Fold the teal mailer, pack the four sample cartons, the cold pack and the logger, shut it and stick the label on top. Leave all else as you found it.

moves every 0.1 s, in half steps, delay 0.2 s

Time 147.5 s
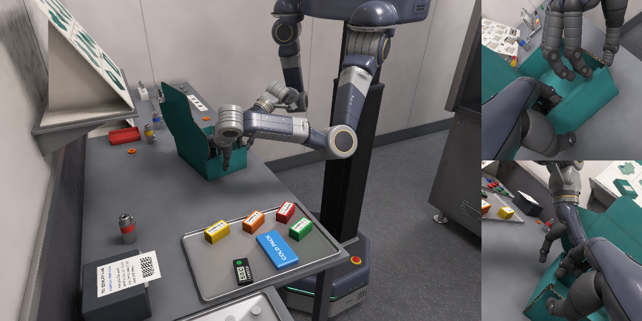C530 R496620490466586463441450437041t515516624i521566624m504578625r487577622l473579609e555625590 L481627471497600508542509410031t515476625i521430625m504430625r487430622l473427610e562604450

R455472589510482494500i500508501 L526452488501478503500t500503500i500497500m500497500r500497500l500497500
R452476592513480493500i500505500 L537464480504474502500t500503500i500497500m500497500r500497500l500497500
R450476591512480495500t500499500i500503500m500501500r500501500l500501500 L541470476504470502500t500503500i500497500m500497500r500497500l500497500
R450476591512480495500 L541472476504468504500t500505500i500495500m500495500r500496500l500496500
R452476592513480493500i500501500 L540472478504470504500t500503500i500497500m500497500
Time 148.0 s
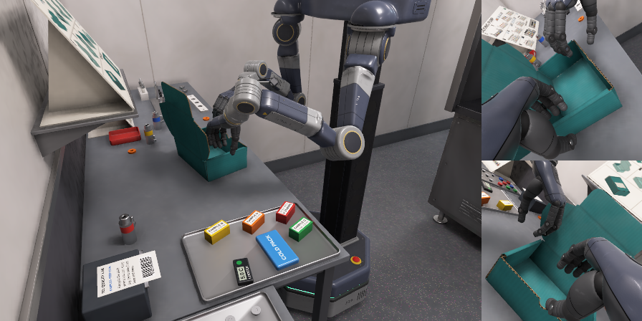C530 R484612513476591466451459423048t515515624i521578625m504579625r487579622l473581609e550626591 L489613467493599508561510421039t515480625i521426625m504426626r487425622l473423610e569606449

R452478592513482493500 L542472478504470502500t500505500i500495500m500495500r500495500l500495500
R449478593513482493500i500501500r500501500e401478560 L543472477504468502500t500503500i500497500m500497500r500497500l500497499
R450478591513480493500e406468567 L543472477504468504500t500506500i500495500m500495500r500494500l500495499
R450478591513480493500t501499500m500501500l500501500 L538474478503472504500i500496500r500496500
R451476589513482493500 L524484487502484501500l500497500
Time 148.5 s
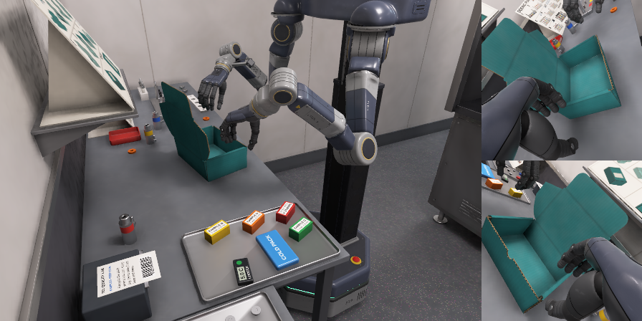C530 R470605539487596474464471411050t514514624i521580625m504579625r487580622l473582609e525622604 L500606460486599509581517444051t515486625i521420625m504420626r487419622l473417609e579612452

R454478584510484494500
R472486551506490496500t500499500
R492496516
L503500499500500500500
hold
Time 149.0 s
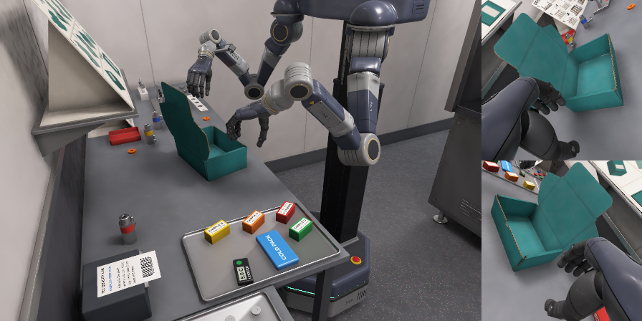C530 R461601556494598480474479406052t515513624i521580625m504580625r487581622l473583609e512614614 L502604458485599509585517450057t515489625i521417625m504417626r487417622l472414609e581613453

hold
hold
hold
R503500499
hold
hold
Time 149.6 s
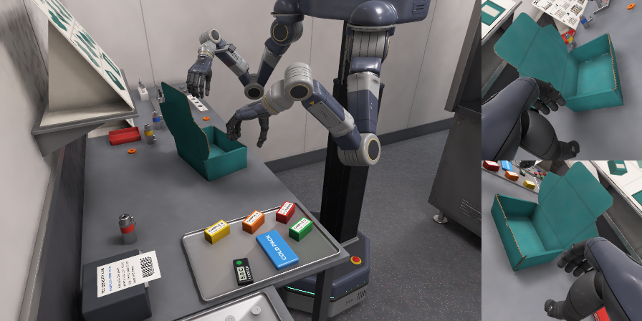C530 R461601556494598480474479406052t515513624i521580625m504580625r487581622l473583609e512614614 L503604458485598509585517450057t515489625i521417625m504417626r487417622l472414609e581613453

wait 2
Lt500503500i500497501m500498500r500501500
Lt500509501i501489501m501492501r500516495l501507501
Lt500517500i502483500m502484501r501537477l504530494
Lt500519499i502484499m502480500r502540458l506544475
Lt500514498m502484499r504526455l505538456
Li501494498l504518460
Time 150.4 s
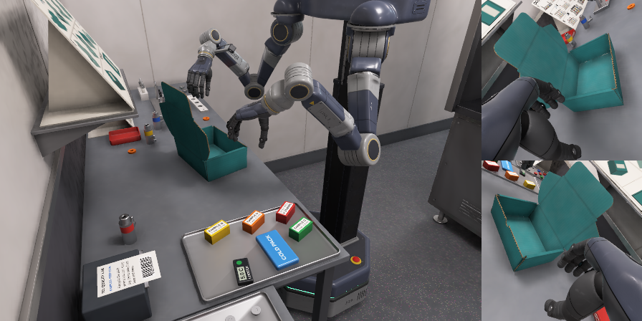C530 R461601556494598480474479406052t515513624i521580625m504580625r487581622l473583609e512614614 L503604458485598509585517450082t515502625i522403626m505406627r486444609l474434608e581613453

Ll501502475
Lr500500494
L506500496t500496501i501501500m500504500r500499495l500499496
L520510470497500496500t500492502i500499500m500502500
L536522442495500493500t500486503i500502500m500505500r500500497l501500497
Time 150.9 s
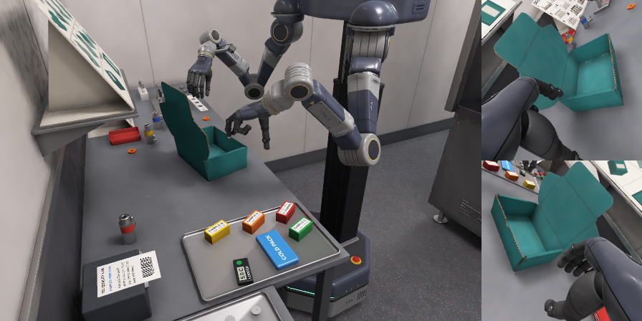C530 R461601556494598480474479406052t515513624i521580625m504580625r487581622l473583609e512614614 L503604458485598509585517450096t515512623i523398626m506394626r490460569l479461561e581613453

L542528429496500491500t500494501i500500499m500504500r500500499l501500500
L543530428496500491500i500504499m500508499
L542528429496500491500t500501499i501504499m500510500r500500501l500500501e524492483
L543528432494500490500t500496499i501504498m500512500e525490481
L543530432494500490500t500491499i500507499m500505500
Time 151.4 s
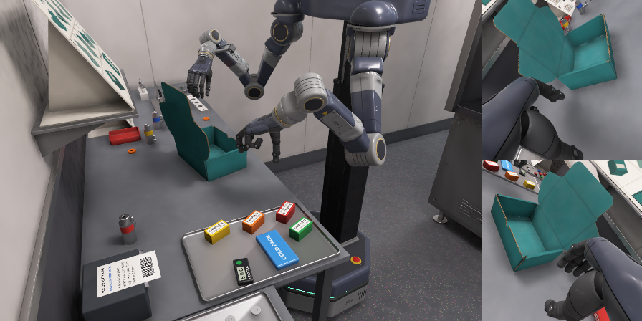C530 R461601556494598480474479406052t515513624i521580625m504580625r487581622l473583609e512614614 L512611441492600505586510450083t515502625i523405627m506402625r490460565l479461560e587612451

L541534431495502493500t500491500i500502500m500505500
L539538435496502494500t500496500i500504500m500504500
L536540442496500494500t500497500m500503500
L521524466t501488500i500507500m500506500r500500498l500499498
L507506490t500501500i500499500m500501500r499500500l500499500
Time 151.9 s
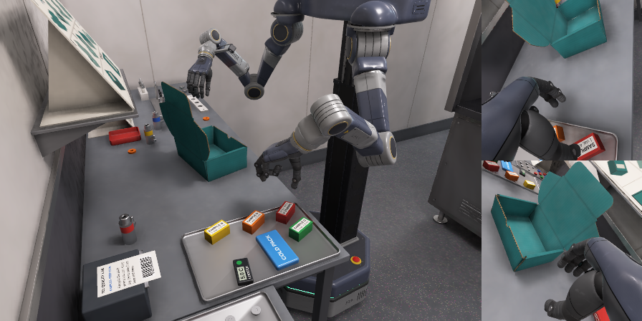C530 R461601556494598480474479406052t515513624i521580625m504580625r487581622l473583609e512614614 L524620422499600501586501449066t515493625i524411626m506413625r490460566l479461560e592610448

Lt500491499i500505500m500506499r500500499l500500499
Lt500505500i500500499m500498500r500500501l500500501
Li500501500m500498500
hold
Lm500499500
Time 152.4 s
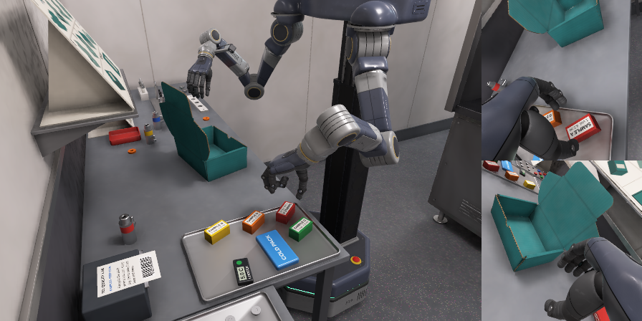C530 R461601556494598480474479406052t515513624i521580625m504580625r487581622l473583609e512614614 L525623419500600500586500449056t515487624i524416625m506417625r490460565l478461559e593610448

L502518501t500496500i500505500m500505500
L502550501i500504500
L502568501500502500500t500495500i500506500m500506500
L500564500t500494500i500502500r500500499
L502546501t500499500i500503500m500503500r500500501
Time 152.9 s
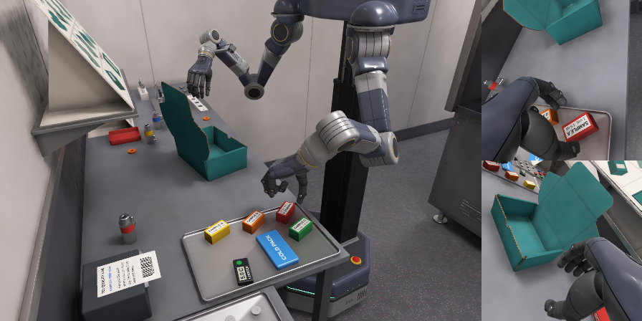C530 R461601556494598480474479406052t515513624i521580625m504580625r487581622l473583609e512614614 L525630419500600501586500449054t515488625i524419626m506419625r490460566l478461560e593613451

L501520503t500497500i500505500m500504500r500500501
Lt500497500i500503500m500502500r500500501
Lt500487498i499506499m500506499r500500497l501500498
Lt500494500i500507500m500507500r500500499l501500500
Lt500489500i500512500m500512500
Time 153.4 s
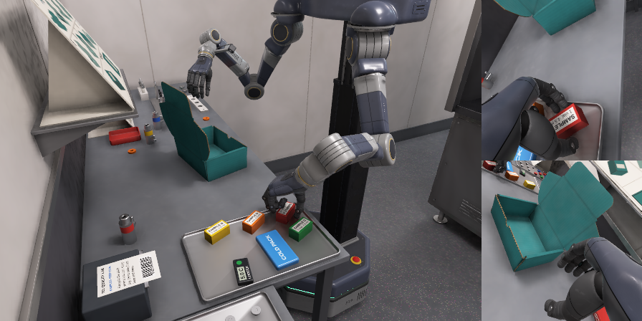C530 R461601556494598480474479406052t515513624i521580625m504580625r487581622l473583609e512614614 L525638419500600500586500448044t515483625i524424626m506424625r490460567l478460560e594615454

L502500501t500491500i501511500m500511500r500500501
Lt500490500i500511500m500511500
Lt500496499i499502499m500501499
Lt501486496i498505498m500504497r500500498l500500498
Lt502477492i498509496m499507495r500500497
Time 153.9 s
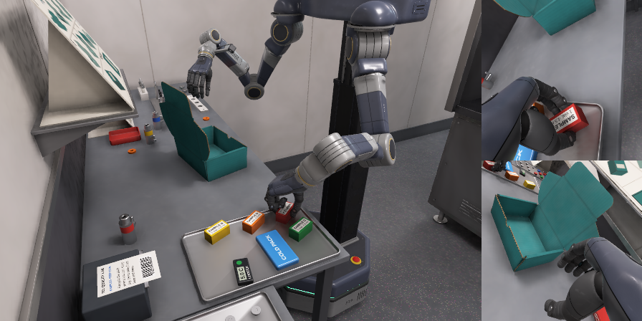C530 R461601556494598480474479406052t515513624i521580625m504580625r487581622l473583609e512614614 L525638419500600500586500448026t515475626i525435627m507435626r490460566l479461559e593615454

Lt502476492i499511496m499510496l500500497
Lt502477492i499514496m499512496r500500497
L502498501r500500497l501500498
L502486501l501499498
L502466501r500500497l501499498
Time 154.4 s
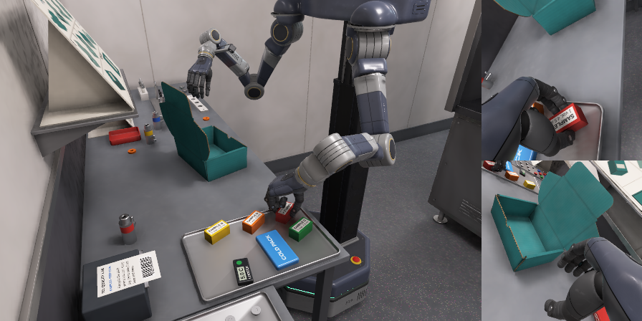C530 R461601556494598480474479406052t515513624i521580625m504580625r487581622l473583609e512614614 L525638419500600500586500448024t515473624i524434625m506434625r490460562l479460556e594615454

L502452501
L501448503r500499497l500500498
L501460503e501486480
L502482501l500500498
hold
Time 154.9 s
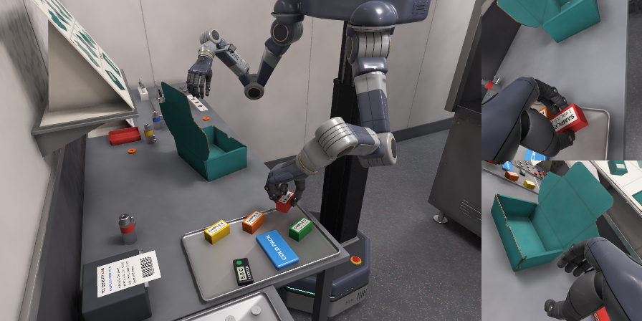C530 R461601556494598480474479406052t515513624i521580625m504580625r487581622l473583609e512614614 L525628419500600500586500448024t515473624i524435625m506434625r490459558l479460553e593612450

Lt503476493r499499499l500499499
hold
L491486518500504500500
L471464548499510502500r500499499l500499499
L455454572499514502500
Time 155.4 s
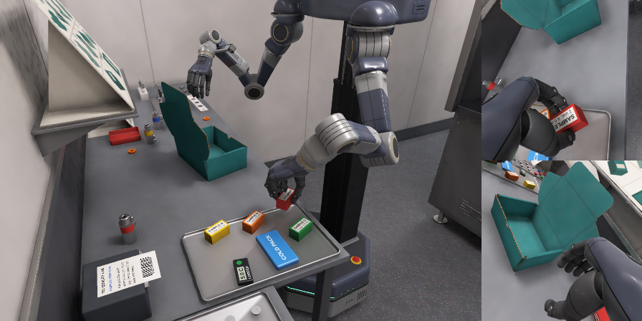C530 R461601555494598480474479406052t515513624i521580625m504580625r487581622l473583609e512614614 L524626420500600500585500447024t515474624i524435625m506434625r490458557l478459552e593611449

L452458579500516500500
L451468581500516500500e480484481
L450480582500514500500e481484484
L451490585500514500500e469492496
L447492588502516501500
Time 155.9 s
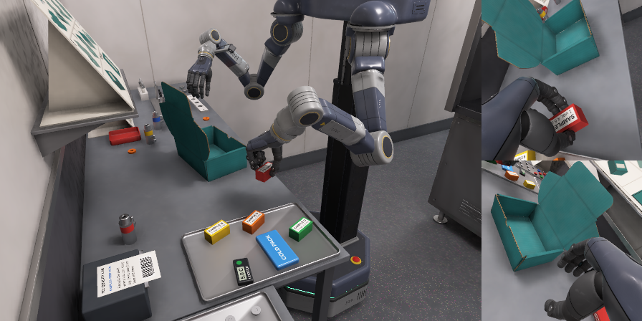C530 R461601556494598480474479406052t515513624i521580625m504580625r487581622l473583609e512614614 L511617442500600499577499436024t515474624i524435625m506434625r490458556l478458551e586609446

L447492588502514501500
L448494586500514500500
L448494586499512502500
L450496587501510503500
L454500589502510501500
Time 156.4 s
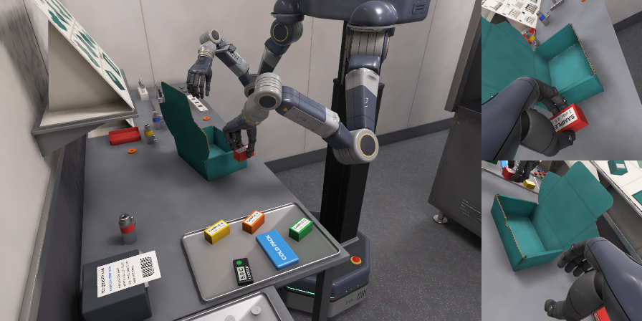C530 R461601556494598480474479406052t515513624i521580625m504580625r487581622l473583609e512614614 L496615466501600499567499426024t515474624i524435625m506434625r490458556l478458551e573607447

L454502589502508501500e451486509
L452500588499508502500
L454500587499508502500
L454502587502508501500e445490535
L455506585502506501500
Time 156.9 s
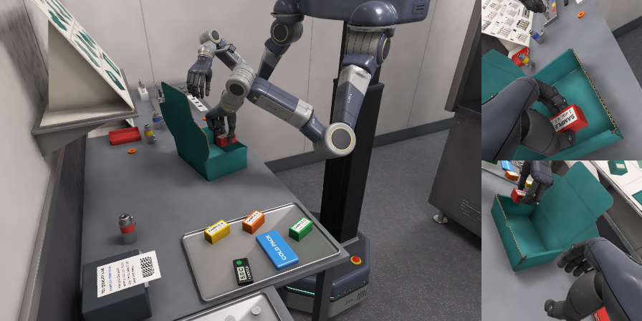C530 R461601556494598480474479406052t515513624i521580625m504580625r487581622l473583609e512614614 L482615490500600499560499420024t515474624i524435625m506434625r490458556l478458551e558603451

L460518576501506503500
L467540557
L480560535499502502500
L493574514
L500574504502500501500
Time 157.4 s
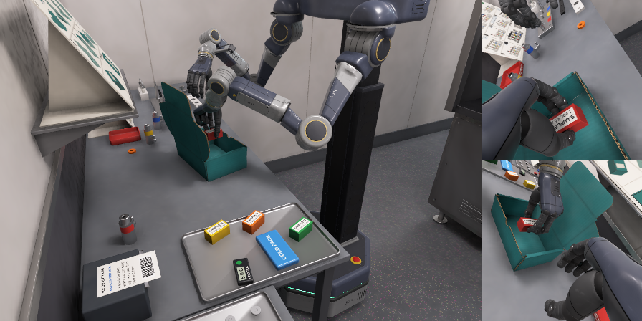C530 R461601556494598480474479406052t515513624i521580625m504580625r487581622l473583609e513614614 L471624509501600499557499418024t515474624i524435625m506434625r490458556l478458551e549603460

L503562499
L503540499t502487497i499506498m500505498
L503520499t500499500i500501500m500501500
L503508499t500501500i500498500m500498500
Lt500502500i500497500m500497500
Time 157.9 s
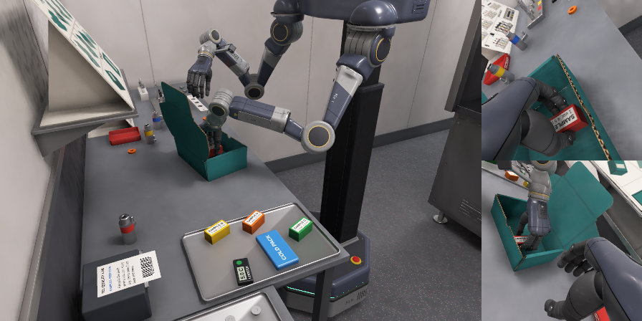C530 R461601556494598480474479406052t515513624i521580625m504580625r487581622l473583609e513614614 L471638510500600500557500418026t516475625i524434625m506434625r490458556l478458551e553608463

Lt500503500i500496500m500496500
Lt500507500i500492500m500492500r500501502l500501501
Lt500508500i500492500m500492500r500503503l501503503
Lt500506500r500501506l500502504
Lt500502500i499497500r500501504l501502506
